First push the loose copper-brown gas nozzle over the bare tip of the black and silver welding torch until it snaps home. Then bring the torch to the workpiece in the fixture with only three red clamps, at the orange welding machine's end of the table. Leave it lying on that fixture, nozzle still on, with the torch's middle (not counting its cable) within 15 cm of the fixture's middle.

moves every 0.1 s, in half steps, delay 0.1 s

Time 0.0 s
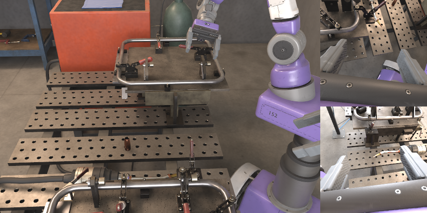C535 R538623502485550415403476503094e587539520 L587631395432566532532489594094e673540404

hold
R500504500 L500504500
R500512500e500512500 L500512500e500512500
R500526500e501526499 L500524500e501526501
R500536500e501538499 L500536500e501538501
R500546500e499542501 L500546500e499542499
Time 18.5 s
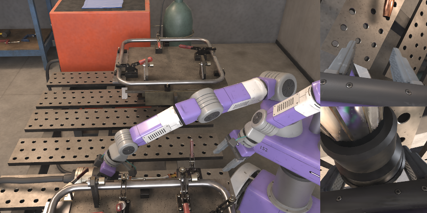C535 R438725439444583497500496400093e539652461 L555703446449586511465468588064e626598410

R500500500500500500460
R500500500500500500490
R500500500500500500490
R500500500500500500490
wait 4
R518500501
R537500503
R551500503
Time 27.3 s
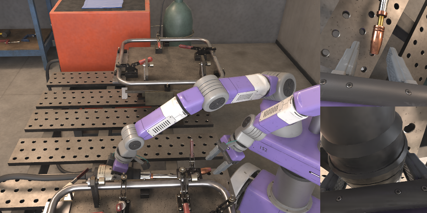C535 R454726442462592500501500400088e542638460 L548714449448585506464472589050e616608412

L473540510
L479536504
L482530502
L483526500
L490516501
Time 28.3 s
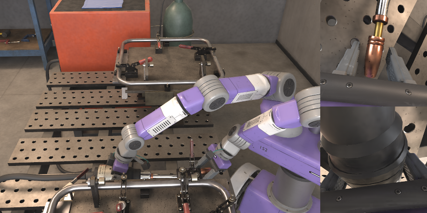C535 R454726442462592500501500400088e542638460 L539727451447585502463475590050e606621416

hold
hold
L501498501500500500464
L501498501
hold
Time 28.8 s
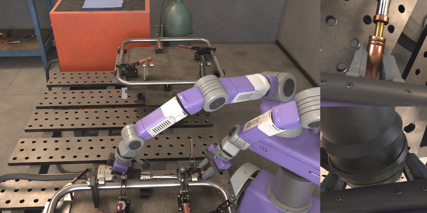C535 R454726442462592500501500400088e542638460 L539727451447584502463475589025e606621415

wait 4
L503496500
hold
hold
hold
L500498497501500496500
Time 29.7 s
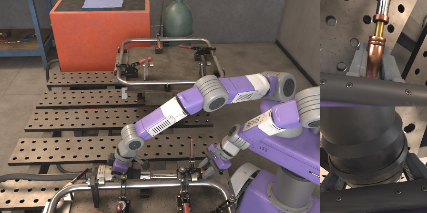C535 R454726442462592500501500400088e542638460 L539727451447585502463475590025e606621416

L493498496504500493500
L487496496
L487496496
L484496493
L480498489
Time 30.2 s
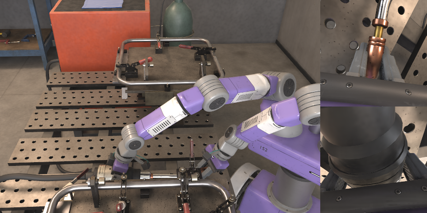C535 R455726442462592500500500400088e542638460 L537727451450586504463474589025e606620417

L477496489499500501500
L476496490
L473496490
L473496490
L477496492
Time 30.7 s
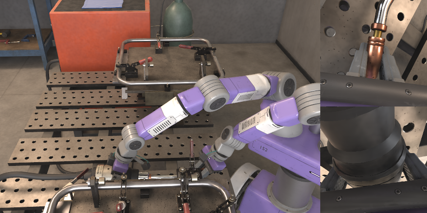C535 R455726442461592500500500400088e542638459 L534727449451587504462474589025e605620418

hold
hold
hold
hold
L486496494
L482496493
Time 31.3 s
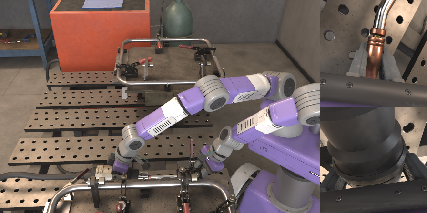C535 R455726442461592500500500400088e542638459 L533727449450587504463474589025e605621419

Le497502508
hold
L486496494
hold
hold
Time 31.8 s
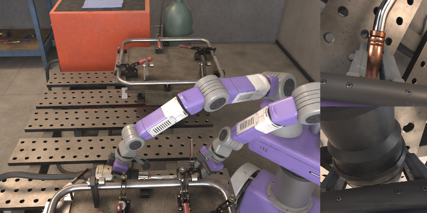C535 R455726442461592500500500400088e542638459 L532727449451587504463474589025e605621420

L496496499
L506496503
L514498506
L520500508
R507502499 L517502506
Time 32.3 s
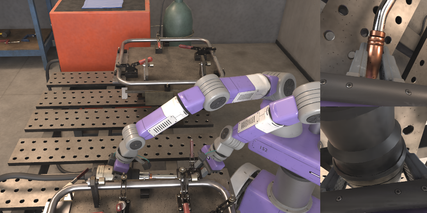C535 R456726442462592500501500400088e542637459 L533726449449586504463474589025e605620419

L514504506
hold
hold
L508504503
L503504503
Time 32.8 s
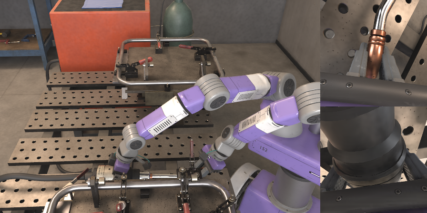C535 R456726442462593499501500400088e542637459 L534726449449586504463474589025e606620419

hold
hold
hold
hold
R500500500500500500500
hold
hold
hold
R500500500
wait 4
R500500500500500500514
hold
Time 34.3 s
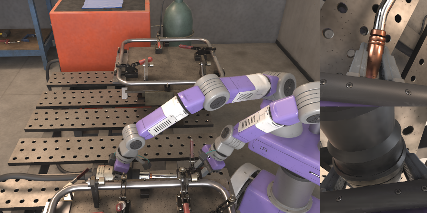C535 R456726442462592499502500400088e542637460 L534726450449586504463474589025e605620419

hold
hold
R494500500
R484500499500502500500
R476502499
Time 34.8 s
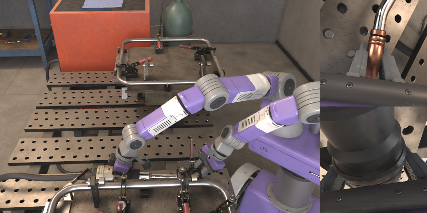C535 R455726441462592499502500400094e542638460 L534726450449586504463474589025e605620419

R470502499500500500500
R469502500500498500500
R467500499500498500500
R475500500500498500500
R489500500
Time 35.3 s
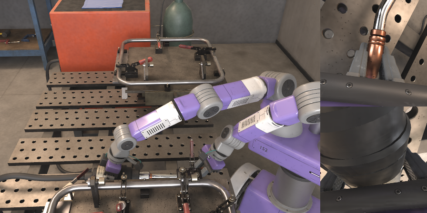C535 R447726441462593499502500400094e538651464 L533726450449586504463474589025e605620419

hold
hold
hold
R500500500500500500460
R500500500500500500460
R500500500500500500460
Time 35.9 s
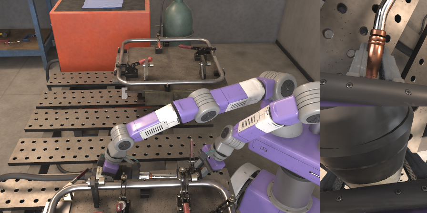C535 R446726441462593499502500400094e537655465 L533726450449586504463474589025e605620419

hold
hold
R501500499500500500490
R501500499500500500490
R501500499500500500490
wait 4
L500500500500500500500
hold
hold
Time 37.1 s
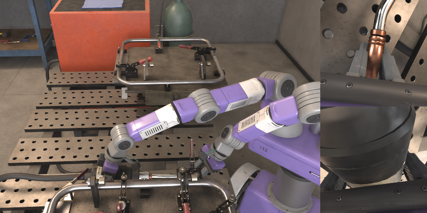C535 R446726441462593499502500400088e537655465 L533726450449586504463474589025e605620419

hold
L501500499500500500527
hold
hold
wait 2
R501498499
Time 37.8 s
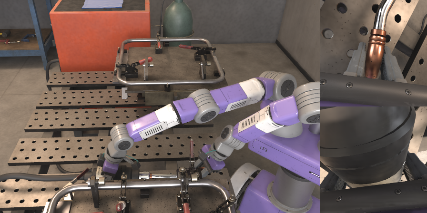C535 R446726441463593499502500400088e537655466 L534726450449586504463474589037e605620419

hold
hold
hold
hold
L524466498499500499500
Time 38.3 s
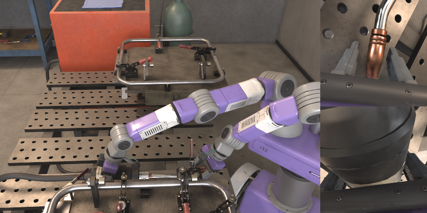C535 R446726441462593499502500400088e537656466 L533726450449586504463474589052e605620419

R503498500500498500500 L545434494
R514498500500488500500 L558426481500498500500
R527498501500474500500 L562440466500496500500
R540498503501466499500 L568456443500494500500
R545498503500466497500 L573470426500492500500
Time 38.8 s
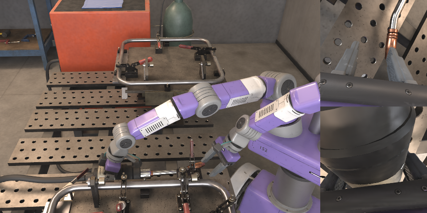C535 R447726442461592495513500401088e538648465 L546711445449586503461474589052e616606415

R544498498500464497500 L576482418501492499500
R540500500500462497500 L570486423501492499500
R537500503500462497500 L544492453499494499500
R537500503503460497500 L517498483
R538502501503460497490
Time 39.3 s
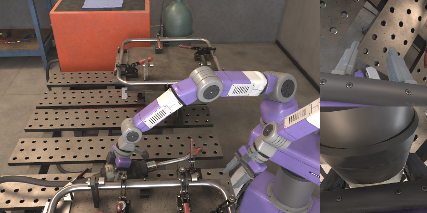C535 R455726443464592485539500408090e538635469 L561707428449586500456474586052e631598403

R538502501500460497460 L501500501500500500500
R540498503500460497490
R537492505501462499490
R527478513503470500490
R517460517503476500490
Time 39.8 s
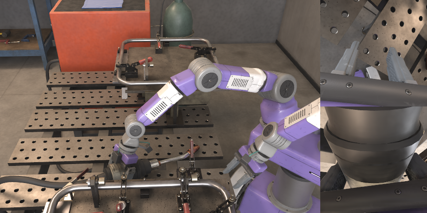C535 R461725443470593477560500420094e538629476 L561707428450586500456475586052e631598403

R513436504501478499500
R516422504504478496500
R518412510507478493500
R518404515508478491500
R521398518507476493500
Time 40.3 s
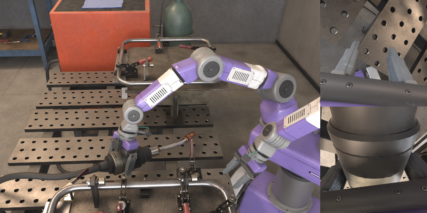C535 R462712448477595479567500426094e540622480 L561707428450587499456475586052e631598403

R523396525508474494500
R520394531508476494500
R520392537510478493500
R523392542508476494500
R529394548506474494500
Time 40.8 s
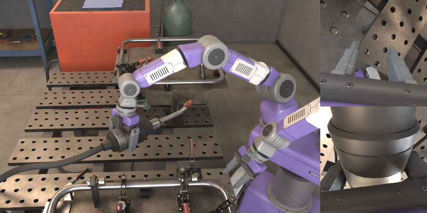C535 R466690457486598485575500434094e544612484 L561708428450587500456475586052e631598403

R531400559504472496500
R534406568504472499500
R539410575504472499500
R543412579503470497500
R543424585501470499500
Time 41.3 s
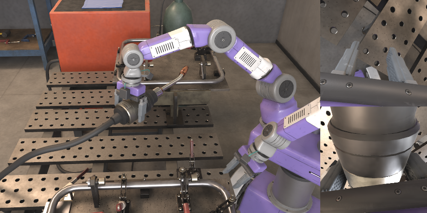C535 R473671475492599489585501448094e550602493 L561707428450586500456475586052e631598403

R544434589500468500500
R549440590500468500500
R551448593501468499500
R553456594500468500500
R553462597500468500500
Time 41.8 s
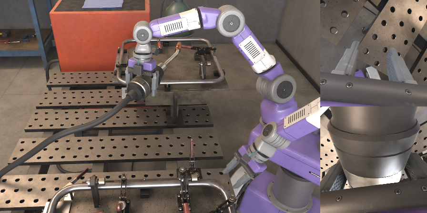C535 R483661499496599489594500467094e559593506 L561707428450586500456475586052e631598403

R553466594499468501500
R553468594497468500500
R550472595497472500500
R547478595500476500500 L501500499
R551466590497474500500
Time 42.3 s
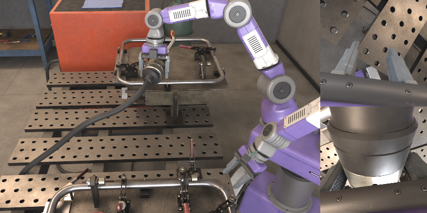C535 R495658524498599487599500487094e568588515 L561707428450586500456475586052e631598403

R551466587496474499500
R547476589496476499500
R547488586496478499500
R546488585494478497500
R544486583496478496500
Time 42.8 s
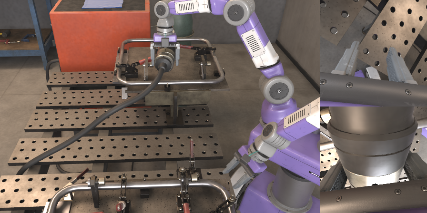C535 R506657547501598482600499502093e571588521 L561708428450586499456475586052e631598403

R546486585496478496500
R544488578494478497500
R534486551
hold
R508480503
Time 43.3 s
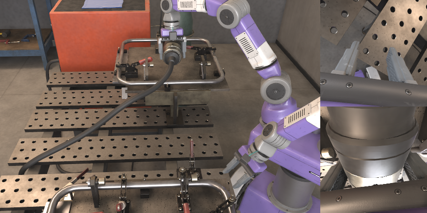C535 R514658564505597478599497510094e567593527 L561707428450586499456475586052e631598403

hold
hold
hold
hold
hold
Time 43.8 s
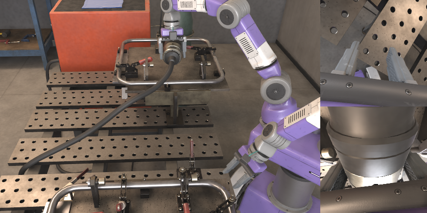C535 R514658564505598478599497511094e567593527 L561707428450586499456475586052e631598403

hold
hold
hold
hold
hold
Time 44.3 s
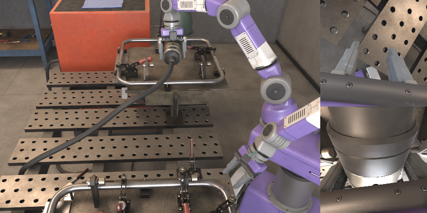C535 R514658564505598478599497511094e567593527 L561707428450586499456475586052e631598403

hold
hold
hold
hold
hold
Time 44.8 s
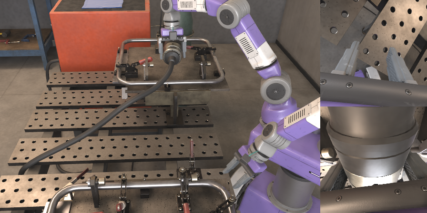C535 R514658564505598478599497511094e567593527 L561707428450586499456475586052e631598403

R506506500496490501500
R504530499492490503500
R504542499490492504500
R503538500492494503500
R503536500
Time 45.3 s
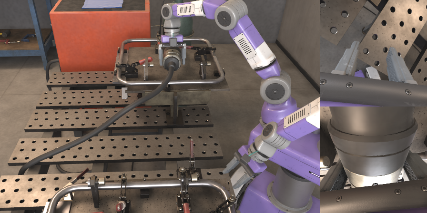C535 R514667563503596473599500511094e566595528 L561707428450586499456475586052e631598403

R504536501496494501500
R504530501496498501500
R501520504496502501500
R497510503496506501500
R497504503499510501500
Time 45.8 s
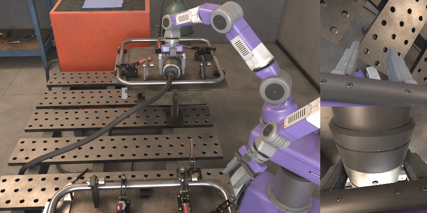C535 R513679563501595468600501508093e562599530 L561707428450586499456475586052e631598403

R497500503499516501500
R497502503500520500500
R497504503499522499500
R497506503500524500490
R497506503500526500490
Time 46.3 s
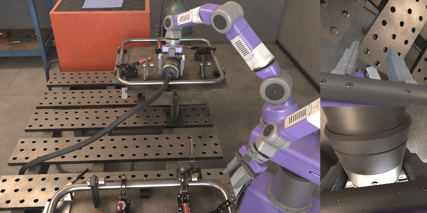C535 R512679564495594467599502490090e563599531 L561707428450586500456475586052e631598403

R496508501500526500490
R494508503499524499490
R496508501499526499490
R496508501499526499500
R497508500499524499500
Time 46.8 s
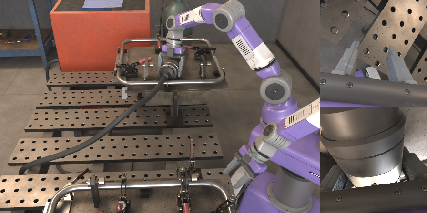C535 R511680565487594470595502468088e564597530 L561707428450586500456475586052e631598403

R499506499499516499500
hold
hold
hold
hold
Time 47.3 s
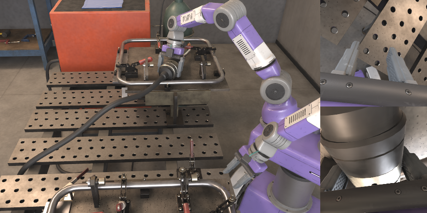C535 R510680565485595471591502459088e565596530 L561707428450586500456475586052e631598403

hold
hold
R501490501500500500500
hold
hold
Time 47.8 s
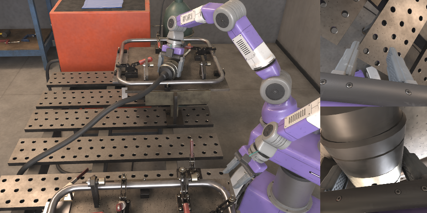C535 R510680565485594471591501458088e565596530 L561707428450586499456475586052e631598403

hold
hold
R501488501500500500500
hold
hold
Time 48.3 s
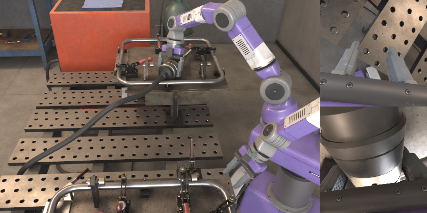C535 R510680565485594471590501457088e565596530 L561707428450586499456475586052e631598403

hold
R503488500500500500500
hold
hold
hold
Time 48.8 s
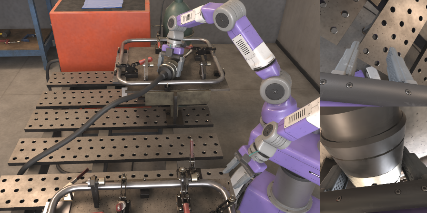C535 R510680565484594470590501456088e565596530 L561707428450586499456475586052e631598403

R503500500503498500514
hold
hold
hold
hold
hold
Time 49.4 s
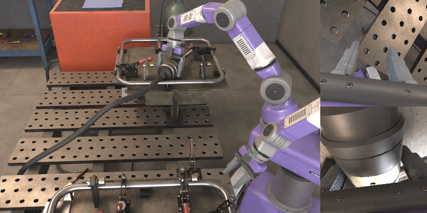C535 R510679565484594471590502456094e565596529 L561707428450586500456475586052e631598403

R500498497499496499500
R501482496499494501500
R503464494
R506448494
R506440494500498500500
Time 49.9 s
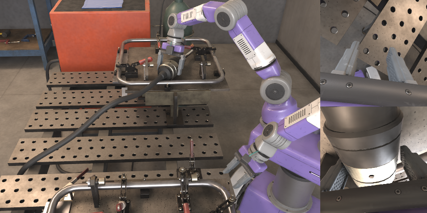C535 R510676565484594470591502459094e566595529 L561707428450586499456475586052e631598403

R511432491
R518430487
R532426479
R544424470
R552422464
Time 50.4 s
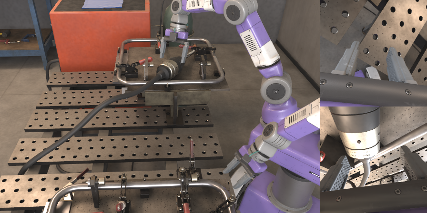C535 R514658562485594470591502459094e574588526 L561707428450586499456475586052e631598403

R549428467
R528456480
R507486493
hold
hold
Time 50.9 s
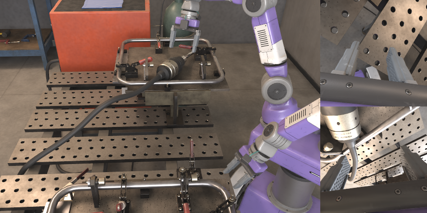C535 R524644555485594470591502459094e587581522 L561707428450586499456475586052e631598403

hold
R500500500
hold
hold
hold
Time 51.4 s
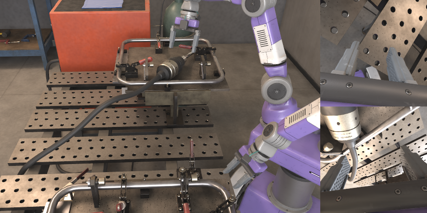C535 R524644555485594470591502459094e587581522 L561707428450586500456475586052e631598403

hold
hold
hold
hold
